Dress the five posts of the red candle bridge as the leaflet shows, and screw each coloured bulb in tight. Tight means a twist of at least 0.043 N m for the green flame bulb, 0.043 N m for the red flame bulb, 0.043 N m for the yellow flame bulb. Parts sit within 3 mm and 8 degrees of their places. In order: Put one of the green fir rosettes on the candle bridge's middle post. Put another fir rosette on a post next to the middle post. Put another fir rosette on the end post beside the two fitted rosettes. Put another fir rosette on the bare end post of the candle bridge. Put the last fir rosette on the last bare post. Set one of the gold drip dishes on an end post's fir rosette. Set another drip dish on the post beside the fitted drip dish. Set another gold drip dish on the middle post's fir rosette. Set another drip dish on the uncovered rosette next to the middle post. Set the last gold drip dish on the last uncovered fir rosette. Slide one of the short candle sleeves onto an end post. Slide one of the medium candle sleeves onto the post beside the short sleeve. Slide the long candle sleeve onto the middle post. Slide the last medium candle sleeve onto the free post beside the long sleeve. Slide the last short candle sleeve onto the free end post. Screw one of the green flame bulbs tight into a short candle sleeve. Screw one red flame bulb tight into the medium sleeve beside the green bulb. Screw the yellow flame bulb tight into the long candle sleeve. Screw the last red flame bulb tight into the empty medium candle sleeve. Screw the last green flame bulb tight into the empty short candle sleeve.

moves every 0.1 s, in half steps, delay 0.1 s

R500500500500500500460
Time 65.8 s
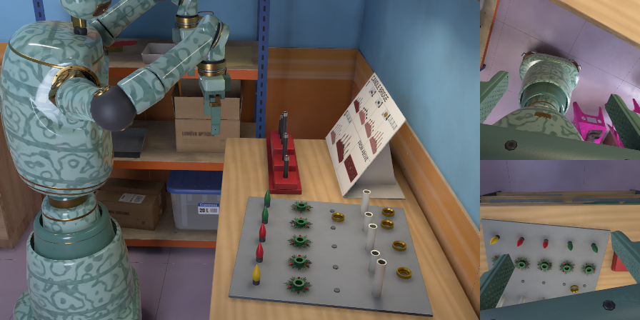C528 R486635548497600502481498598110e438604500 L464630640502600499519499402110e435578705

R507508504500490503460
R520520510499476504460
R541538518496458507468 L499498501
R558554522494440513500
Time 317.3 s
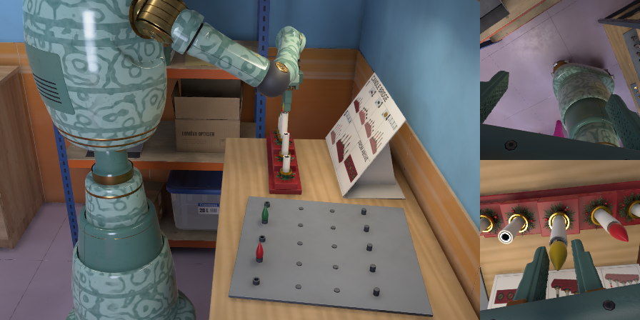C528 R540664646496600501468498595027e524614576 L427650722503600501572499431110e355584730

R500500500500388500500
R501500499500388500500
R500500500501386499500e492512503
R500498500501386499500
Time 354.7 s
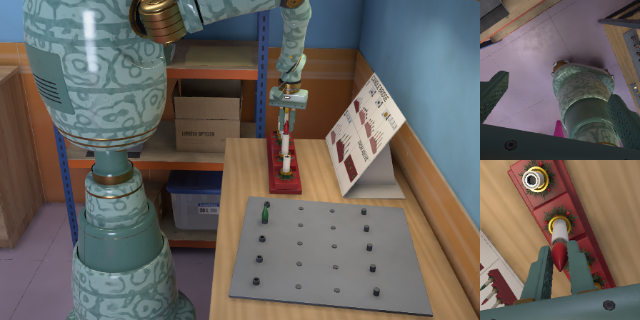C528 R540674625496600499411497545018e532558584 L427650723503600501572499431110e355585730

R497498497500614500500e500500500
R497498497500614500500e501500496
R499498499500614500500e500500500
R499498499500612500500e500500500
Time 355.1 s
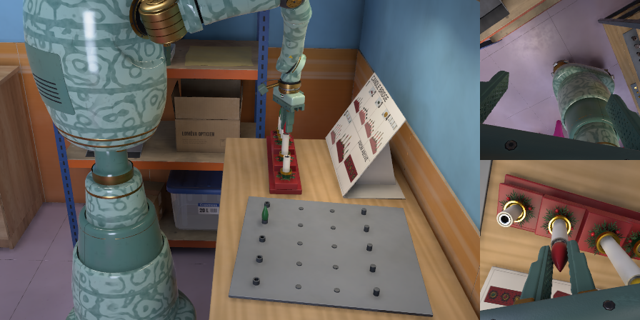C528 R540674626496600502464497593018e532558584 L427650723503600501572499431110e355585730

R499498499500614500500e500500500
R499498499499612501500e501502496
R499498499500610500500e499498504
R499498499500592500500e500500500
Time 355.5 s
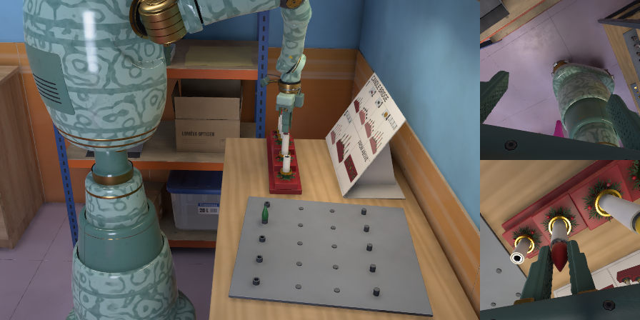C528 R540674626499600504553497585018e532558584 L427650723503600501572499431110e355585730

R499498499500558500515
R499498499500490500509
R497498500500424500500e501502496
R499498499500392500500e500500500
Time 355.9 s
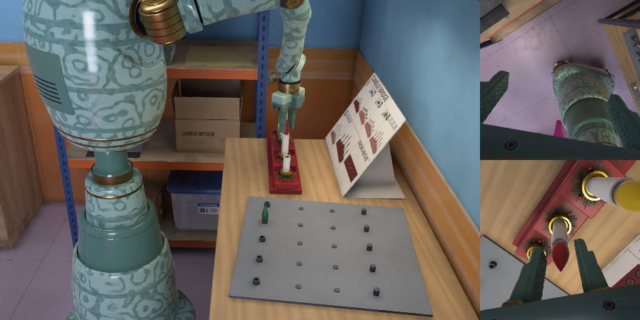C528 R540674626499600504552497585027e532558584 L427650722503600501572499431110e355585730

R500498500500386500500e499498504
R500500500500386500500e500500500
R499500499500386500500e500500500
R499498499500386500500e500500500
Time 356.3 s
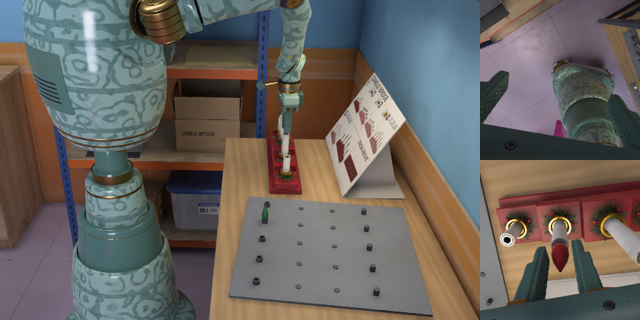C528 R540674626496600502471497596027e532558584 L427650723503600501572499431110e355585730

R500498500500386500500e500500500
R500500500500386500500e500500500
R499500499500388500500e500500500
R499500499500388500500e499498504
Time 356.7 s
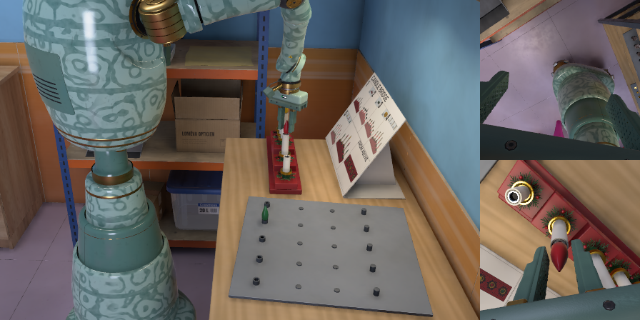C528 R539674625496600499410497543027e532558584 L427650723503600501572499431110e355584730

R501498499500386500500e499498504
R501498499500386500500e500500500
R500498500500386500500e500500500
R500500500500388500500e500500500
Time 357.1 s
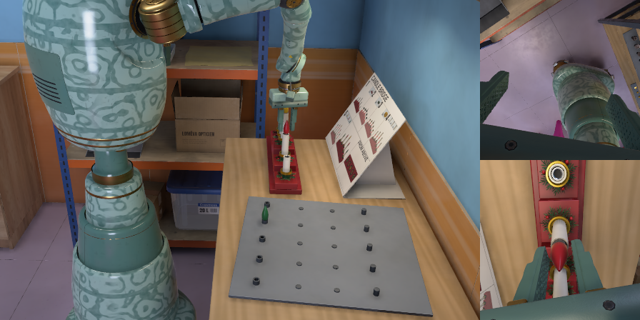C528 R540674625498600496408497462027e532558584 L427650723503600501572499431110e355584730

R500500500501386499500e499498504
R500500500501386499500e499496501
R500498500500386500500e500500500
R499498499500388500500e501502496
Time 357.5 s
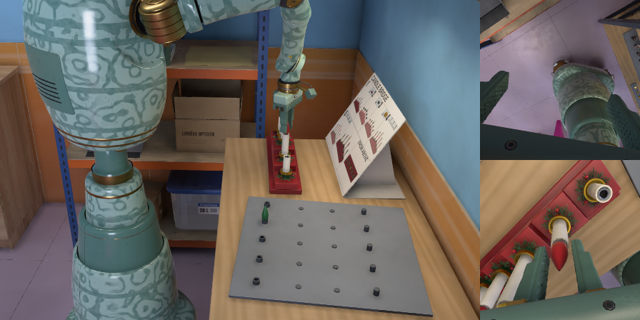C528 R541674625502600496467497406027e532558584 L427650723503600501572499431110e355584730

R500498500500386500500e500498497
R500500500500386500500e500500500
R500500500500386500500e500500500
R500500500501386499500e500500500
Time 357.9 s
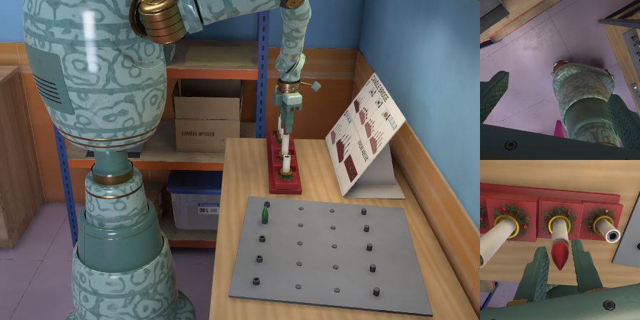C528 R541674625504600499548497412027e532558584 L427650723503600501572498431110e355584730

R500500497500390500500e500500500
R499498499500408500500e500500500
R500500500500432500500e500500500
R500500500500464500500
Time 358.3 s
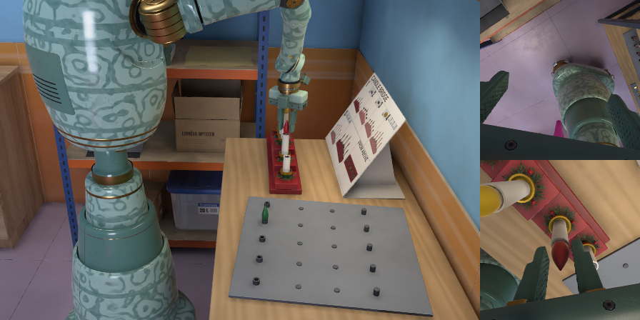C528 R541674626504600501592497461027e532558584 L427650722503600501572499431110e355585730

hold
hold
R499498499500500500488
hold
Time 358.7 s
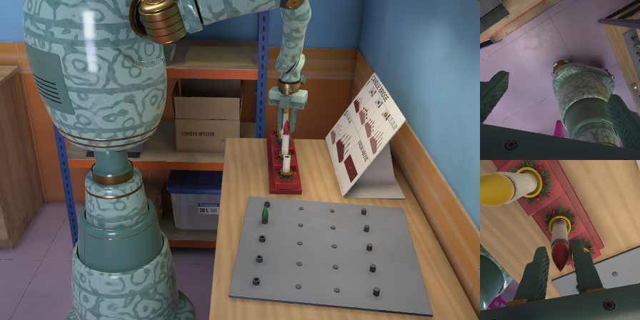C528 R541674626504600501594497466022e532558584 L427650723503600501572499431110e355584730

hold
R500500500500500500494
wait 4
R500500500500548500500e499496501
R500500500500594500500e499498504
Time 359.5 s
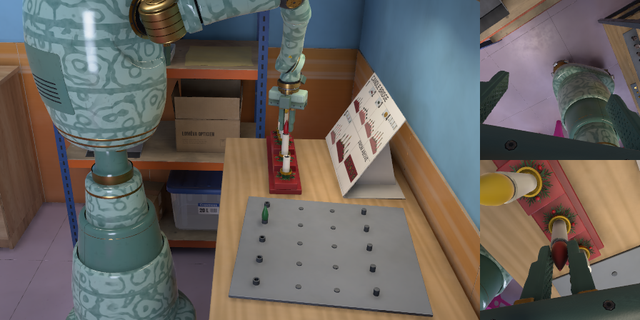C528 R541674626504600501593497463018e532558584 L427650722503600501572499431110e355585730

R499500499501612499500e499498504
R499500499501612499500e500500500
R499500499500614500500e500500500
R499500499500614500500e500500500
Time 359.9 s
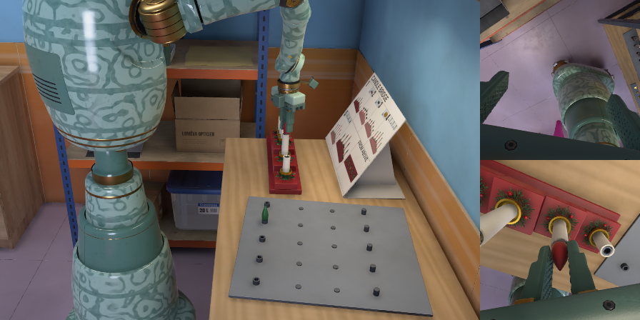C528 R541674625504600499536497407018e532558584 L427650723503600501572499431110e355585730

R499500499500612500500e500500500
R499500499500614500500e500500500
R499500499500614500500e499496501
R499500499500614500500e500500500
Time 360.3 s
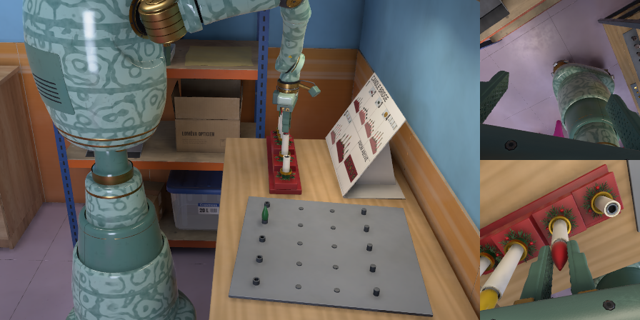C528 R541674625502600496456497410018e532558585 L427650723503600501572499431110e355584730

R499500499500614500500e500500500
R499500499500614500500e500500500
R499500499500612500500e500500500
R499500499500612500500e500500500
